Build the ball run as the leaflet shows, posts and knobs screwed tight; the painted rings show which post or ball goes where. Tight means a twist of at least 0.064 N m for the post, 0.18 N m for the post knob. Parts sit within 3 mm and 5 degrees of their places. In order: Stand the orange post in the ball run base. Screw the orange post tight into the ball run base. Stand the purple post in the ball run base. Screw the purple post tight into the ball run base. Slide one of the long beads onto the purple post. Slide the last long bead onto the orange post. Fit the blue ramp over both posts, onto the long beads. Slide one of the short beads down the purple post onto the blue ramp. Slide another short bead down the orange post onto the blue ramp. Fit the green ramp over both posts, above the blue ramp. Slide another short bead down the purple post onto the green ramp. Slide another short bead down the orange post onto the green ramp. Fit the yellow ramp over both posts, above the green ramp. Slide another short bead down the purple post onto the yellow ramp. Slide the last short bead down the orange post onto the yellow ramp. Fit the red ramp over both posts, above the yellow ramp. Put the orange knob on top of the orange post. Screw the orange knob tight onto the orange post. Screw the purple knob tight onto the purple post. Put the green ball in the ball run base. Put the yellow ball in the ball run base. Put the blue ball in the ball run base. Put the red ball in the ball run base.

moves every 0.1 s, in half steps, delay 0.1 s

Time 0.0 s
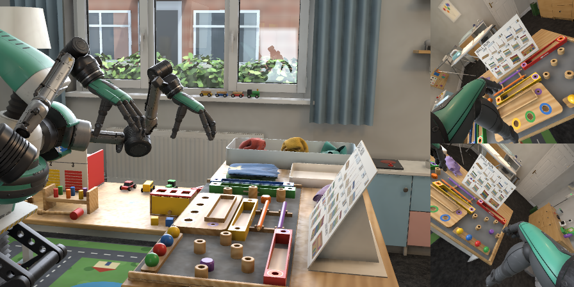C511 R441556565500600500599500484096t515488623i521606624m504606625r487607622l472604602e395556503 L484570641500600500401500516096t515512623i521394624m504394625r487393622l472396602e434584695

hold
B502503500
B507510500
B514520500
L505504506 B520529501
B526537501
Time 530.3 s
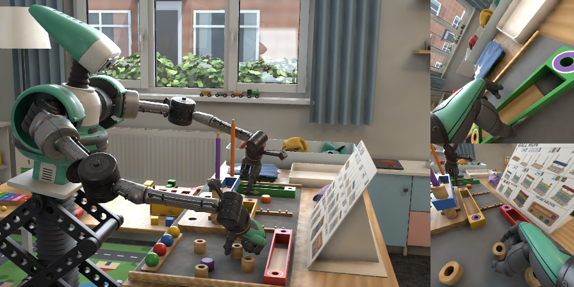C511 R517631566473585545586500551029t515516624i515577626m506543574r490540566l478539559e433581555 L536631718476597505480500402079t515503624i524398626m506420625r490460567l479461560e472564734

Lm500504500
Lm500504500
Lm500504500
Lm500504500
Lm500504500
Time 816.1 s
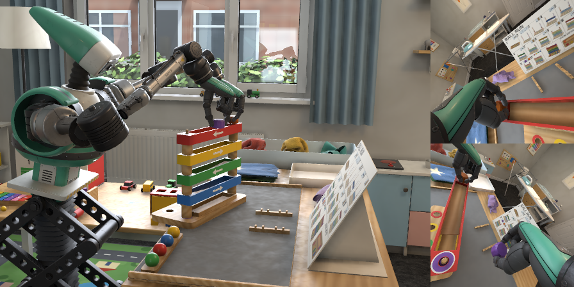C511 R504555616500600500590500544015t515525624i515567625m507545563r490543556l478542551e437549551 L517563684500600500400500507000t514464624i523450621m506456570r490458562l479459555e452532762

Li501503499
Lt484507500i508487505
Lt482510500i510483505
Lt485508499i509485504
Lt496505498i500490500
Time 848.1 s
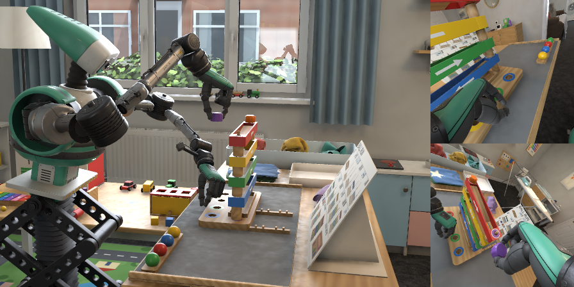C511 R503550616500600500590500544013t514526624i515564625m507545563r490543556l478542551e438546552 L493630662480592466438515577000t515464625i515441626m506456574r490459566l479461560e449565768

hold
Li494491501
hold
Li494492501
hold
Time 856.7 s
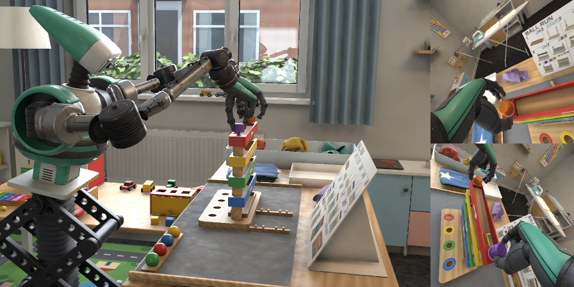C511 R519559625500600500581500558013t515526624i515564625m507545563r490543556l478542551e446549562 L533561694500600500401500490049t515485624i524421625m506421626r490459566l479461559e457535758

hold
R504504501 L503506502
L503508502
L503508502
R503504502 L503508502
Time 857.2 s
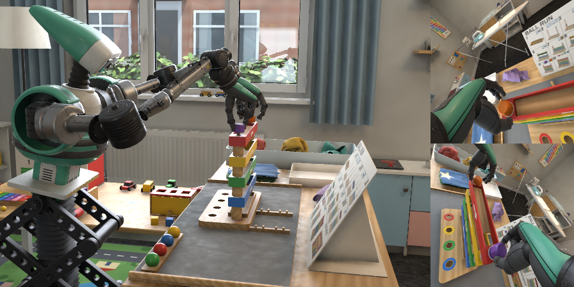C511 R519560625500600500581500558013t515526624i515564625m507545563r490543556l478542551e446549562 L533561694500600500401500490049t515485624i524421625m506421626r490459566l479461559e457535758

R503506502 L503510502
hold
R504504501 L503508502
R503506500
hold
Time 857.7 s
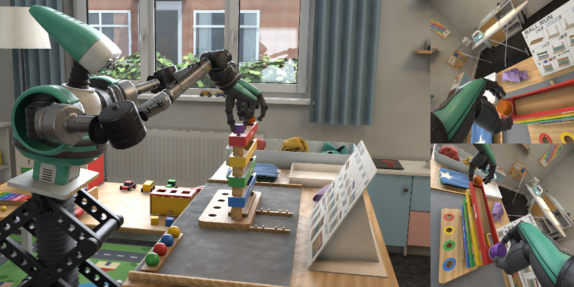C511 R519560625500600500581500558013t515526624i515564625m507545563r490543556l478542551e446550562 L533563694500600500401500490049t515485624i524421625m506421626r490459566l479461559e457536758

R503502502
hold
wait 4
L502504501t500498500i500502500m500502500
L500504503t500495500i500505500m500506500
Li500505500
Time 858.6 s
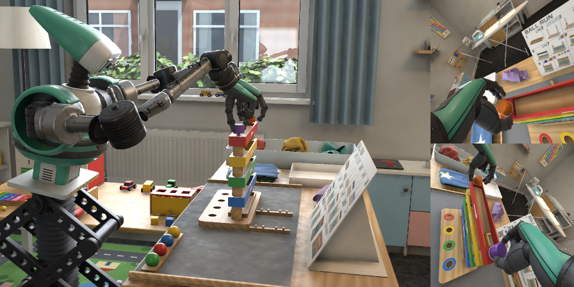C511 R519560625500600500581500558013t515526624i515564625m507545563r490543556l478542551e446550562 L533563694500600500401500490049t515485624i524421625m506421626r490459566l479461559e457536758

Lt500496500i500505500m500506500
Lt500496500i500505500m500506500
Li500505500m500506500
Lt500496500i500505500m500506500
Lt500496500i500505500m500501499
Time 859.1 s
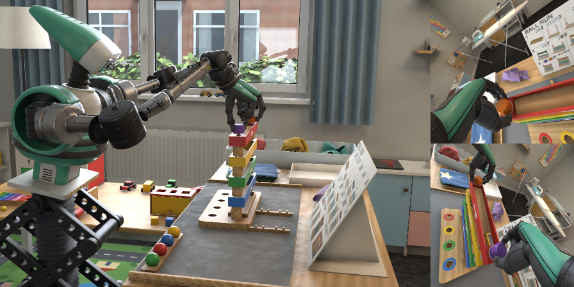C511 R519560625500600500581500558013t515526624i515564625m507545563r490543556l478542551e446550562 L533563694500600500401500490034t515478624i524429625m506431626r490459566l479461559e457536759

Lt500499500i500505500
L502504501i500501500m500503499
Lt501489498i499505499m500508498r500500499l500500499
Lt502477494i498511497m500513496r500500497l500500497
Lt503470490i498515495m500516494l501500497
Lt502472490r500500497
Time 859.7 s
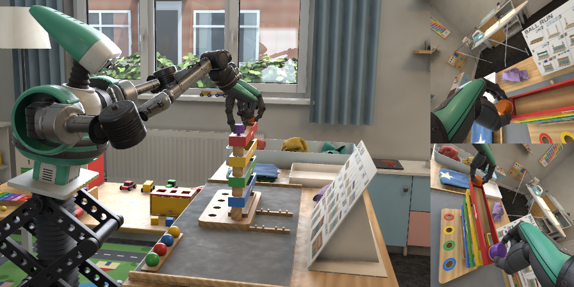C511 R519560625500600500581500558013t515526624i515564625m507545563r490543556l478542551e446550562 L533563694500600500401500490028t516476624i524433626m506432625r490459565l479461558e457536759

Lt502471490i498515495m499517493r500500497l501499498
Ll500500498
Lr499500497l500500498
Lm500517494l500500498
Ri501492498m500500501 Lr500499497l500499498
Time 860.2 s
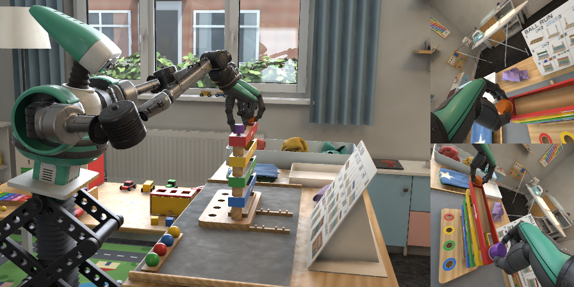C511 R519560625500600500581500558013t515526624i515564625m507545563r490543556l478542551e446550562 L533563694500600500401500490027t516475624i524434625m506433625r490460560l479460554e457536759

Rt500499500i500501500m500500502r500500502l500500501
Rt500495500i501505500m500500503r500499502l500499502
Rt496496500i504504500r500499503 Lr500499498l500499499
Rt489500500i510500500m500500502l500499502
Rt485505500i514495500m500500502r500500502
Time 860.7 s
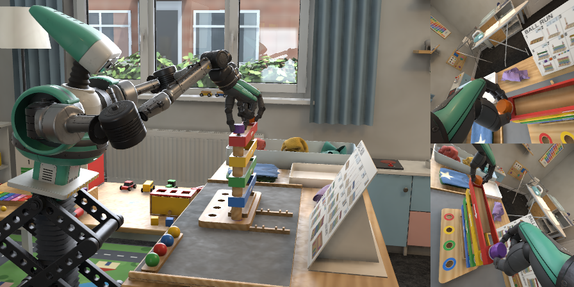C511 R519560625500600500581500558019t512522624i518569625m507545566r490542558l478541553e446550562 L533563694500600500401500490027t516475624i524434625m506433626r490458557l479459552e457536759

Rt486508500i513492500l501500502
Rt494509500i506492500r500500501
Rt502510500i498491499m500500501
Rt508511499i494489497r500500501
Rt510508500i493490497m500500501
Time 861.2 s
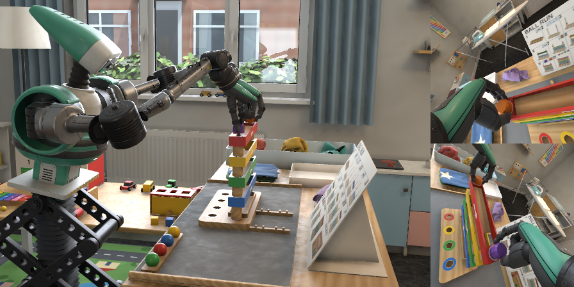C511 R519560625500600500581500558007t498530624i532561626m507544568r490542560l479540555e446550562 L533563694500600500401500490027t516475624i524434625m506433626r490458557l478459551e457536759

Rl500500501
Rt510507499i493490497
Rt511508499i493491497m500500501
Rt512508498i492491496
Rt513509498i492491496r500499501
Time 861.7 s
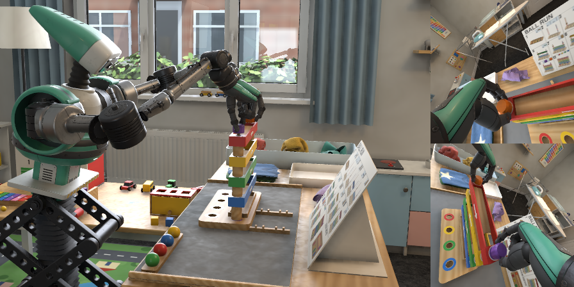C511 R519560626500600500581500558012t501527625i527564627m507544569r490543561l479540556e446550562 L533563694500600500401500490027t516475624i524434625m506433626r490458557l478459551e457536759

Rt513510497i493490496
Rt512511497i494489496
Rt510513497i495488496
Rt505503499i496497499
Rt503501499i499499499
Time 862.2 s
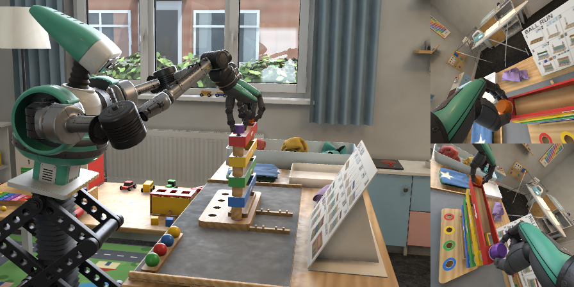C511 R519560625500600500581500558018t513523625i516568626m507544569r490542562l479540556e446550562 L533563694500600500401500490027t516475624i524434625m506433626r490458557l478459551e457536759

Rt502499500i500501500
Rt499499500i502501500
R503502502t492501500i507499500
Rt486505500i513495500
Rt485509500i515492500
Rt491509499i509491499
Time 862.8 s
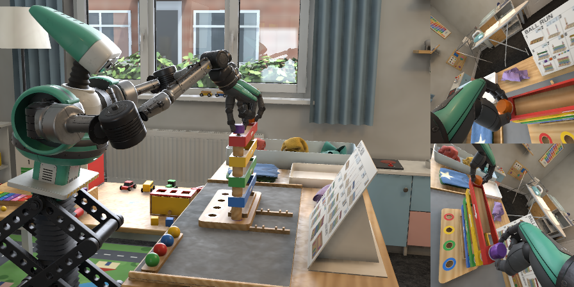C511 R519560625500600500581500558019t506522624i523569626m507545569r490542562l479540556e446550562 L533563694500600500401500490027t516475624i524434625m506433626r490458557l478459551e457536759

Rt499509499i501491498
Rt506510500i495489498
Rt509511499i493488497
Rt510508500i493490498
Rt510508500i493490497
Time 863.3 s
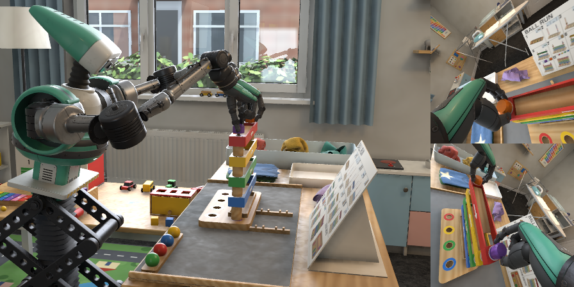C511 R519560625500600500581500558008t498530624i532561626m507545569r490542562l479540556e446550562 L533563694500600500401500490027t516475624i524434625m506433626r490458557l478459551e457536759

Rt511507499i493490496
Rt512508499i492490496
Rt513508498i492490496
Rt513509498i492490496
Rt513510497i493489496
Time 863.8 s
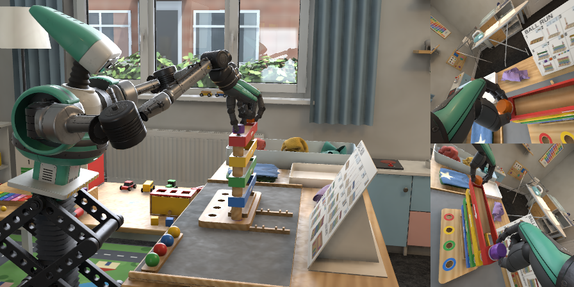C511 R519560626500600500581500558013t503527624i525565627m507545569r490542562l479540556e446550562 L533563694500600500401500490027t516475624i524434625m506433626r490458557l478459551e457536759

Rt512511497i495488496
Ri497487497
Rt504501499i498498499
Rt502498500i499501500
Rt501498500i501501499
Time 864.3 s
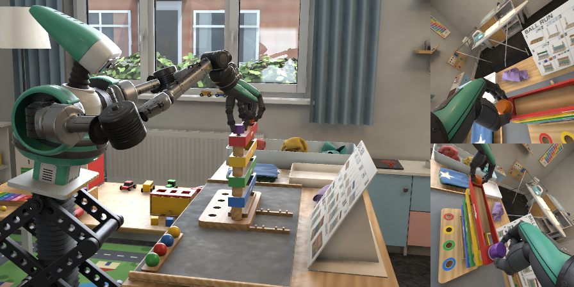C511 R519560625500600500581500558019t513523624i515569626m507545569r490542562l479540556e446550562 L533563694500600500401500490027t516475624i524434625m506433626r490458557l478459551e457536759

Rt496500500i505500499
R503502502t490503500i512496500
Rt485507500i514493500
Rt487508500i512492500
Rt495509500i504491499
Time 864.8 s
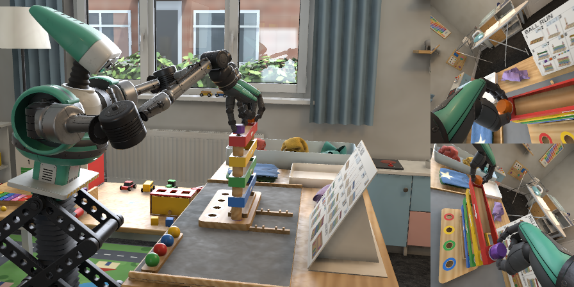C511 R519560625500600500581500558015t501525624i529566626m507545569r490542562l479540556e446550562 L533563694500600500401500490027t516475624i524434625m506433626r490458557l478459551e457536759

Rt504510499i497490498
Rt509511499i494489497
Rt510508500i493490498
Rt510507500
Rt510507499i493491497
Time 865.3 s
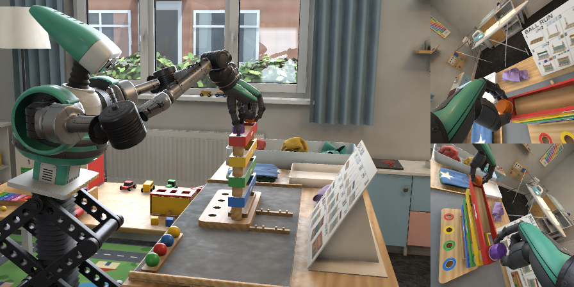C511 R519560625500600500581500558008t499530624i530562626m507545569r490542562l479540556e446550562 L533563694500600500401500490027t516475624i524434625m506433626r490458557l478459551e457536759

Rt511508498i493491496
Rt512508498i493491496
Rt512509498i492490496
Rt512510498i493490497
Rt511511497i494489496
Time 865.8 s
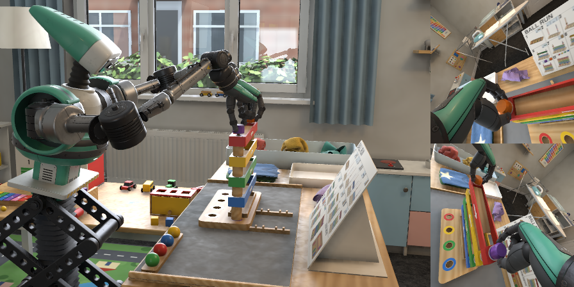C511 R519560625500600500581500558014t506525624i523565626m507545569r490542562l479540556e446550562 L533563694500600500401500490027t516475624i524434625m506433626r490458557l478459551e457536759

Rt510513497i496488497
Rt504502499i496498499
Rt502500499i498500499
Rt501498499i500502499
Rt498499500i504501500
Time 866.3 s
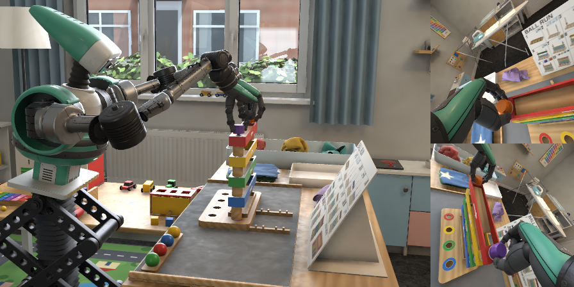C511 R519560625500600500581500558020t514522624i515569626m507545569r490542562l479540556e446550562 L533563694500600500401500490027t516475624i524434625m506433626r490458557l478459551e457536759

Rt491502500i509498500
Rt486506500i514494500
Rt485509500i513492500
Rt492509500i507491499
Rt501509500i500491499
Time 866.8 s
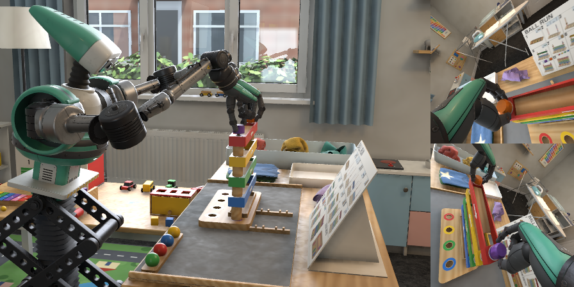C511 R519560625500600500581500558014t500526624i530565626m507545569r490542562l479540556e446550562 L533563694500600500401500490027t516475624i524434625m506433626r490458557l478459551e457536759

Rt507510499i494489498
Rt509511499i493488497
Rt510508500i493490497
hold
Rt511507499i493491497
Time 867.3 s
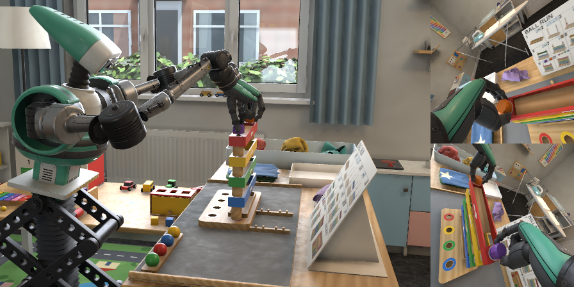C511 R519560625500600500581500558008t499530624i530561626m507545569r490542562l479540556e446550562 L533563694500600500401500490027t516475624i524434625m506433626r490458557l478459551e457536759

Rt512508498i492491496
Rt513508498i492491496
Rt513510498i492490496
Rt513511497i494489496
Ri495488496
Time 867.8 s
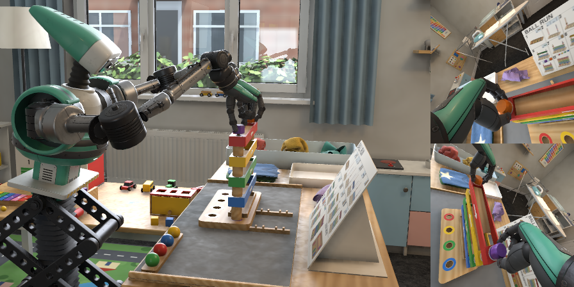C511 R519560625500600500581500558016t506525625i522566626m507545569r490542562l479540556e446550562 L533563694500600500401500490027t516475624i524434625m506433626r490458557l478459551e457536759

Rt509513497
Rt504501499i498499499
Rt502499499i499502499
R502502504t500499499i501501499
Rt494501500i506499500
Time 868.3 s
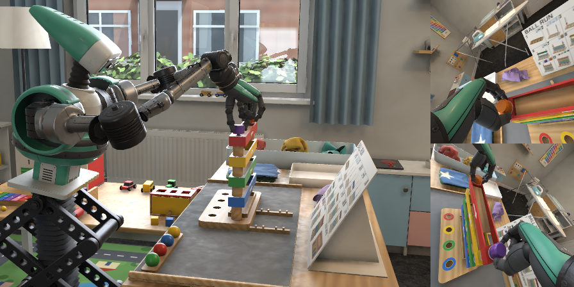C511 R519560625500600500581500558020t514522624i515569626m507545569r490542562l479540556e446550562 L533563694500600500401500490027t516475624i524434625m506433626r490458557l478459551e457536759

Rt488504500i512496500
Rt485508500i515492500
Rt489509500i510491500
Rt497509500i503491499
Rt505511499i496490498 Lt501471490i499514496m499516494r499499499l500499499
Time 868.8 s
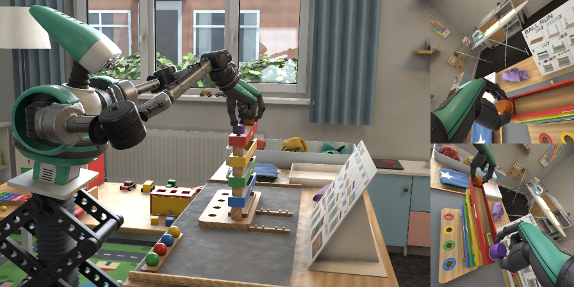C511 R519560625500600500581500558012t498527624i531563626m507545569r490542562l479540556e446550562 L533563694500600500401500490027t516475624i524434625m506433626r490458557l478459551e457536759

Rt509511499i493489497
Rt510508500
Rt511507500i494490497
Rt511508499i493491497
Rt511508499i492491497
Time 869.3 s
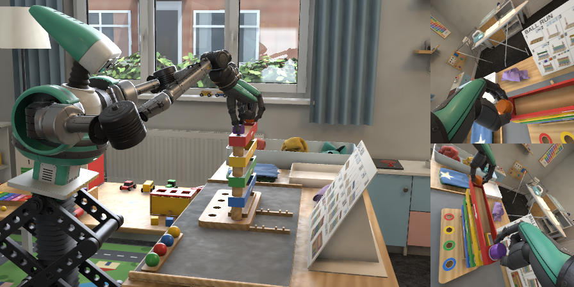C511 R519560625500600500581500558009t500529624i530562626m507545569r490542562l479540556e446550562 L533563694500600500401500490026t515475624i525434625m506433626r490457556l478458551e457536759

Rt512508498i492491496
Rt512509498i492490496
Rt512511497i493489496
Rt511512497i494489496
Rt509513497i497488497
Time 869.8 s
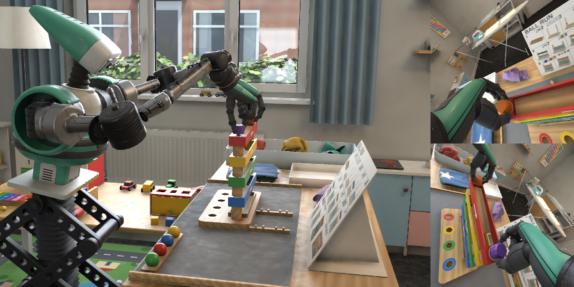C511 R519560625500600500581500558017t510524625i519567626m507545569r490542562l479540556e446550562 L533563694500600500401500490026t515475624i525434625m506433626r490457556l478458551e457536759

Rt503502499i497498499
Rt501499499i499501499
Rt500498499i500502499
Rt497500500i505500500
Rt490502500i510498500
